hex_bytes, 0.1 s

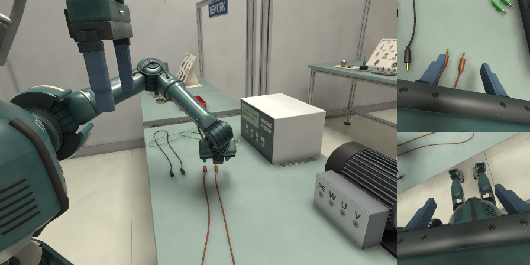R -125 77 370, 0 100 0, 3 0 -100, 110. L 33 410 769, -2 71 70, 100 1 2, 65. Base. Camera 469, -2 38 93, 100 6 0

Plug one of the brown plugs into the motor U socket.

8008008008008008000007D880C83C800800800C2A800800800
